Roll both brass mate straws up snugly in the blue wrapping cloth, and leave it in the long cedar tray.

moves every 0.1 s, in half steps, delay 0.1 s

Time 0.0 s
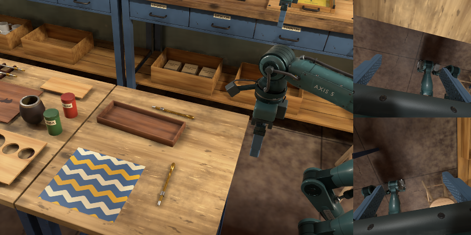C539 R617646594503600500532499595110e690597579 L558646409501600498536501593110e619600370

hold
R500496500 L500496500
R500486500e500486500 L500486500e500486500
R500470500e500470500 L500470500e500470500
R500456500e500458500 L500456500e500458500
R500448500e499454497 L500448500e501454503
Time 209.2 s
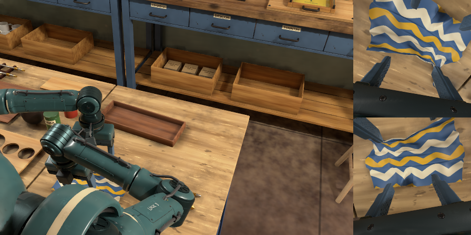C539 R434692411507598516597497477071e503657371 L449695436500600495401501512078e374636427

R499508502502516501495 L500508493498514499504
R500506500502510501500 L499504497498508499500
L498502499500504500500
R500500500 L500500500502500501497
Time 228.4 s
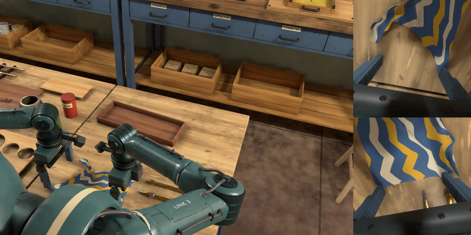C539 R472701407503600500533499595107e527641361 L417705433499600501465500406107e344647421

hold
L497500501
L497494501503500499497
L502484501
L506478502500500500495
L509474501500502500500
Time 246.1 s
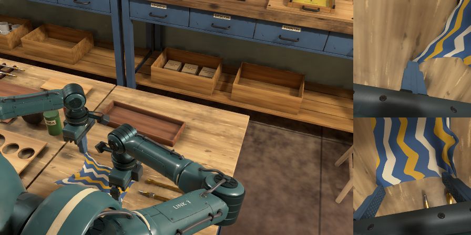C539 R472701407503600500533499594107e527641361 L430704457499600501465501406000e364645424

L501506513
L500506512
L500506512
L501506510
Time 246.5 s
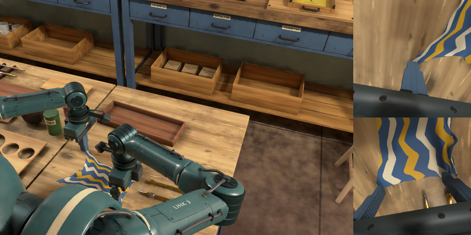C539 R472701407503600500533499594107e527641361 L431704459499600501465501407000e365644424

L501506510
hold
L500506507
L500506504
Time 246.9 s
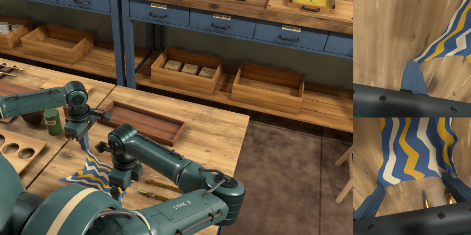C539 R472701407503600500533499594107e527641361 L431704460499600501465501406000e366644424

hold
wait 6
L500500500500500500514
L501492498500500500509
L502484494
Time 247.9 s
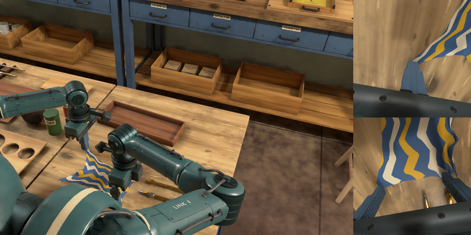C539 R472701407503600500533499594107e527641361 L431704461499600501465501406000e366644424

L504476490500500500505
L503476483
L505476477500500500510
L508476469
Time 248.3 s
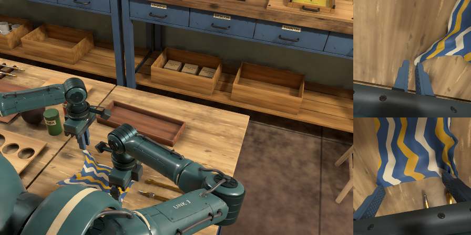C539 R472701407503600500533499594107e527641361 L431700458499600501465501406013e365643425

L508476465500500500506
L507480462
L508482458499500502506
L509484456
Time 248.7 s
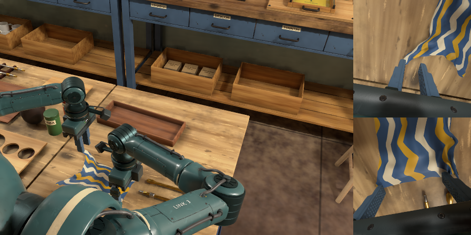C539 R472701407503600500533499594107e527641361 L433695451499600502465502407025e364643425

L508486458500500500506
L507490459
L505494463500500500504
L505496465
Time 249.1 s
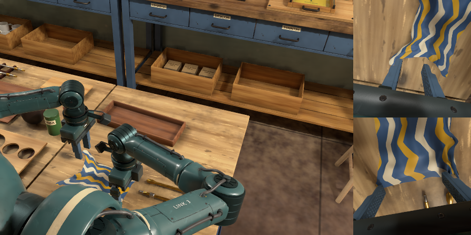C539 R472701407503600500533499594107e527641361 L434692442499600502465502406037e363643425

L503498469499502502503
L503500473
L503504481
L502504489
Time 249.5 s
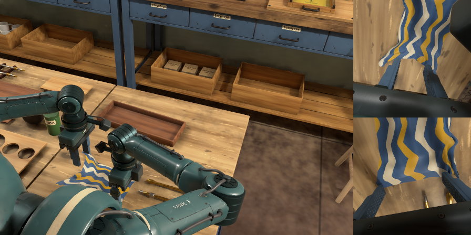C539 R472701407503600500533499594107e527641361 L435691436498600502464501407044e363644424

L502502497
hold
hold
hold
L501506498
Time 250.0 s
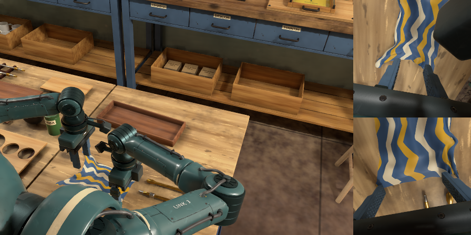C539 R472701407503600500533499594107e527641361 L435692434498600502464501407044e364645424

L503512495
L505516492498502499500
L505518492498504499503
L504520493500504500500
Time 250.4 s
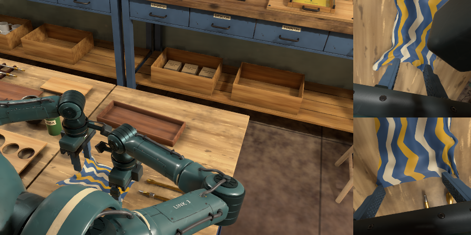C539 R472701407503600500533499594107e527641361 L436694433499600501463501407045e364646424

L504522493500504500495
L504522493500504500500
L504522493500504500500
L503522495
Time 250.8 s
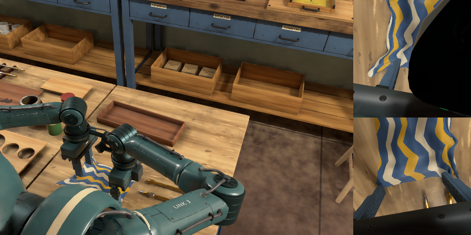C539 R472701407503600500533499594107e527641361 L437698431499600501460501408042e364648423

L502522497500504500500
L502518497
L504518498500504500500
L503516499500502500503
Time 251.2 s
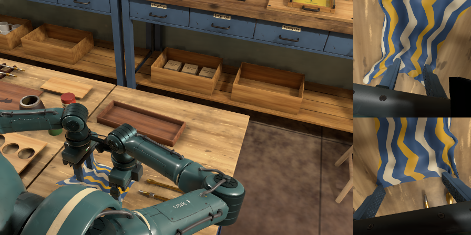C539 R472701407503600500533499594107e527641361 L437702430499600502458501409042e365650422

L501512498500502500500
L500506500500502500496
L500502500
hold
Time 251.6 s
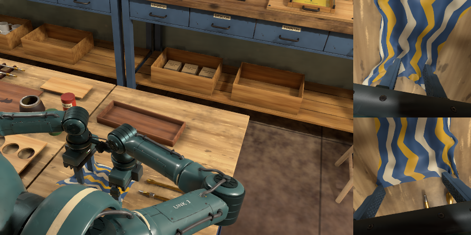C539 R472701407503600500533499594107e527641361 L438704430499600502457501410041e365650421

hold
hold
hold
L500504500
R501510498 L500508500
L500510500
R503512499 L500512500
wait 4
L500512500499500502504
L497512501499498502500
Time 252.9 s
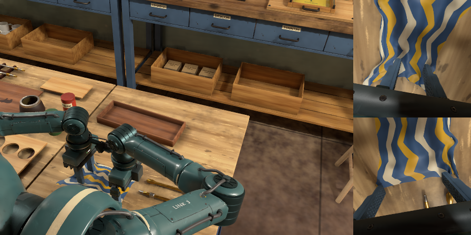C539 R472701407503600500533499594107e527641361 L438704430499600502457501410041e365650421

L494512501
hold
L492512502499498502500
L491512504
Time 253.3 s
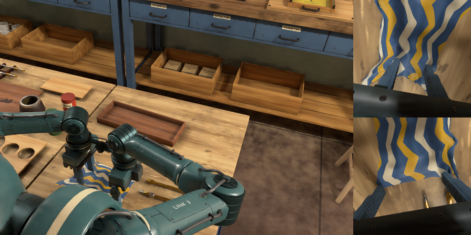C539 R472701407503600500533499594107e527641361 L438704430499600502457501410045e365650421

L489512502499498502505
L489512502
L489514502499498502508
L489514502499496502500
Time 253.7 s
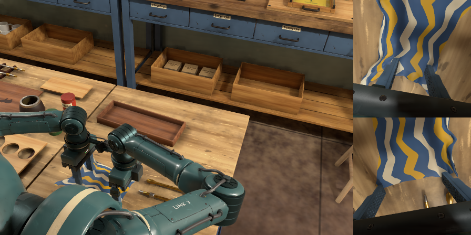C539 R472701407503600500533499594107e527641361 L436704431499600502458501409050e363651421

L488514504499496502504
L486512503
L486514503501498503504
L486514503
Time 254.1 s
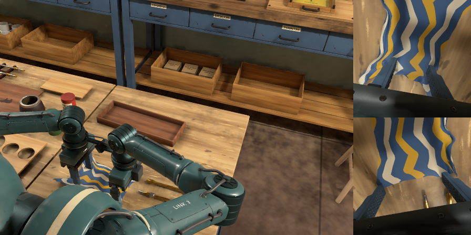C539 R472701407503600500533499594107e527641361 L435704431500600501460501408057e362651421

L486514503499498502504
L486514503
L486512503501498503504
L486514503
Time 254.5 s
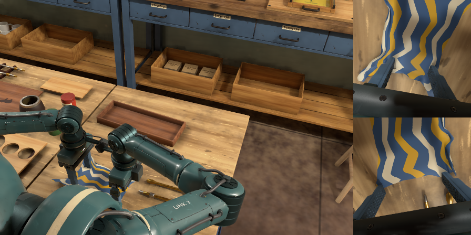C539 R472701407503600500533499594107e527641361 L434704431500600501461501408064e361651421

L488514504501500503504
L488514504
L486514503501500503503
L486514503
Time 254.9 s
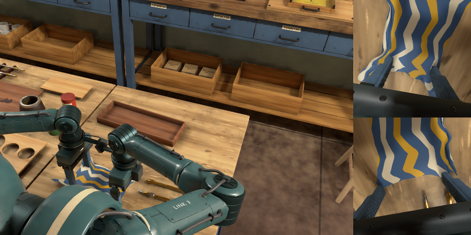C539 R472701407503600500533499594107e527641361 L433704431500600502461501408070e360651421

L488514504
L488514504499498502500
hold
hold
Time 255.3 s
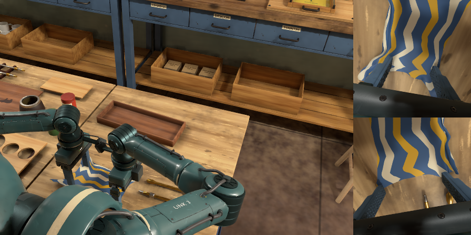C539 R472701407503600501533499594107e527641361 L432704432500600501462501408072e359651421

L491514504500500504505
hold
hold
L493514503499500502497
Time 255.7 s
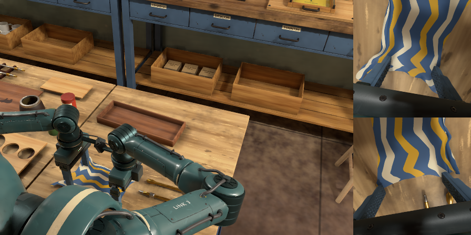C539 R472701407503600500533499594107e527641361 L431704432499600502462501408077e358651421

hold
hold
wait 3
R503514499 L492514502500498504505
L492514502500498504504
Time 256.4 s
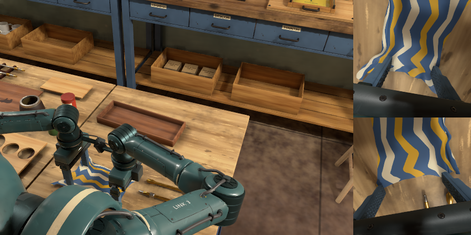C539 R472701407503600500533499594107e527641361 L431704432500600502462501408074e358651421

L492516502
L492516502501498503503
L489516502
L489516502499498502503
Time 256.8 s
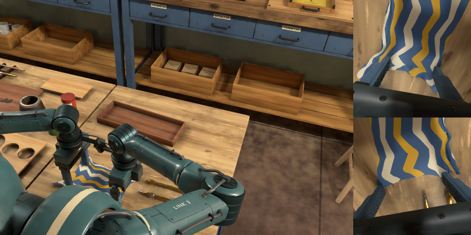C539 R472701407503600500533499594107e527641361 L431704432499600502463502407080e358650421

hold
L489516502501500503504
L487516501500500504500
L487516501500500504504
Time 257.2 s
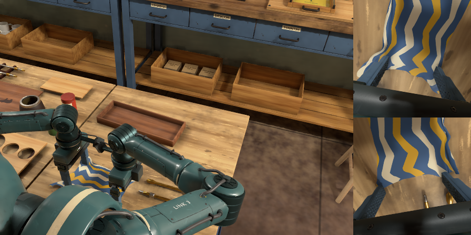C539 R472701407503600501533499594107e527641361 L430704432499600502463501407085e358651421

L487516501
L489516502499498502503
L489516502
L489516502501498503504
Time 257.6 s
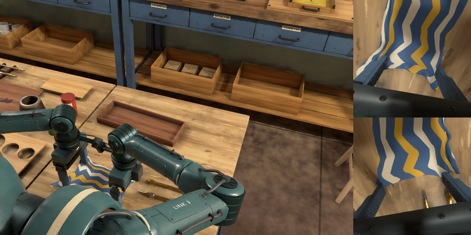C539 R472701407503600500533499594107e527641361 L429704432499600502463501407091e357650421

L487516501
L487516501500500504503
hold
L488516504501500503504
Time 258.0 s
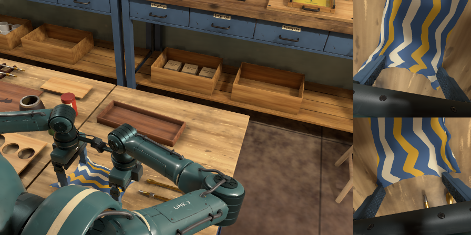C539 R472701407503600500533499594107e527641361 L429704432499600502463501407097e356650421

L486516503
L486516503501498503503
hold
L489514502501500503503
